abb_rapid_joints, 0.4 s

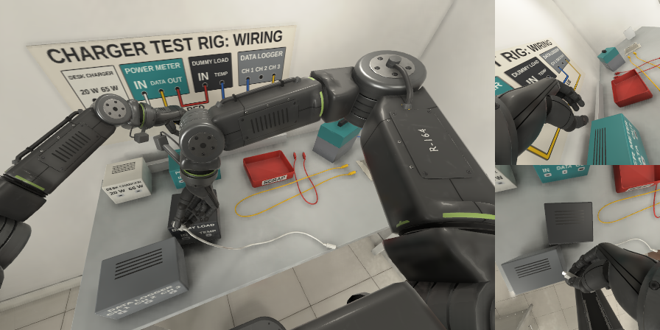R joints 105 26 -101 117 110 -67 142, 353 48 211, -45 67 -60, 34 -49 -80, 3, tips 12 31 105, 20 46 106, 6 47 105, -8 36 47, -18 35 43. L joints 75 25 -67 71 101 -47 -34, 641 0 228, 16 -36 -92, -37 84 -39, 16, tips 13 -25 104, 20 -53 105, 5 -53 105, -8 -34 55, -18 -33 50. Torso joints 731. Base. Head -18 46. Camera 131 -20 582, 66 -22 -72, -31 -95 0
T_ROB_R: MoveAbsJ [105.0,26.1,-101.0,117.0,109.9,-66.7,141.7], vmax, fine, tool0;
T_ROB_R: g_MoveTo 3.1;
T_ROB_R: Set_thumb [12.4,30.9,104.6];
T_ROB_R: Set_index [19.7,46.1,105.8];
T_ROB_R: Set_middle [5.7,47.2,104.7];
T_ROB_R: Set_ring [-8.1,36.0,46.6];
T_ROB_R: Set_little [-18.4,34.9,42.5];
T_ROB_L: MoveAbsJ [75.4,25.2,-67.2,71.2,101.5,-47.2,-34.2], vmax, fine, tool0;
T_ROB_L: g_MoveTo 15.7;
T_ROB_L: Set_thumb [12.9,-25.0,104.4];
T_ROB_L: Set_index [19.9,-53.3,105.4];
T_ROB_L: Set_middle [5.5,-53.5,105.2];
T_ROB_L: Set_ring [-8.3,-33.9,55.5];
T_ROB_L: Set_little [-17.8,-32.7,49.9];
Set_torso [730.8];
Set_base [0.0,0.0,0.0];
Set_head [-18.1,46.0];

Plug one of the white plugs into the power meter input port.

T_ROB_R: MoveAbsJ [105.0,26.7,-101.0,117.3,109.9,-66.7,141.4], vmax, fine, tool0;
T_ROB_R: g_MoveTo 0.0;
T_ROB_R: Set_thumb [13.7,46.6,99.6];
T_ROB_R: Set_index [17.9,37.5,102.6];
T_ROB_R: Set_middle [5.0,40.2,101.1];
T_ROB_R: Set_ring [-8.2,36.2,46.3];
T_ROB_R: Set_little [-17.9,34.2,43.4];
T_ROB_L: MoveAbsJ [75.6,24.7,-67.4,70.9,101.2,-47.2,-34.0], vmax, fine, tool0;
T_ROB_L: g_MoveTo 15.8;
T_ROB_L: Set_thumb [13.0,-24.8,104.5];
T_ROB_L: Set_middle [5.5,-53.6,105.3];
T_ROB_L: Set_ring [-8.2,-34.0,56.0];
T_ROB_L: Set_little [-17.1,-32.7,49.9];
Set_base [-1.1,46.7,1.4];
Set_head [-18.0,46.0];
